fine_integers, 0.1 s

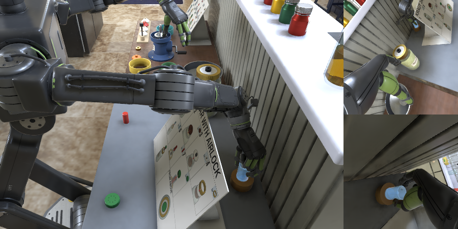R 588 -298 877, -22 -12 -97, 45 -89 0, 32, tips 15 20 125, 24 68 126, 6 66 126, -10 40 66, -22 39 60. L 508 245 1073, 0 0 -100, -53 85 0, 96, tips 15 12 123, 24 -105 125, 6 -106 125, -10 -40 66, -22 -39 60. Base. Camera 228 -754 1540, 20 74 -64, 97 -26 0
58776,-29783,87730,29727,7139,-3685,3213,1544,2007,12455,2371,6807,12559,597,6633,12583,-995,4015,6592,-2161,3898,5962,50761,24454,107339,8696,-30167,20,9600,1477,1207,12286,2406,-10471,12468,637,-10594,12523,-976,-4041,6581,-2162,-3881,5973,0,0,0

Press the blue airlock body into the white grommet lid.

58775,-29762,87706,29729,7143,-3686,1554,1644,4407,11855,2287,5718,12291,597,5933,12183,-995,4015,6308,-2054,3897,5682,50759,24454,107341,8695,-30166,25,9600,1473,1149,12281,2411,-10603,12452,635,-10599,12518,-980,-4041,6592,-2151,-3886,5974,0,0,-1
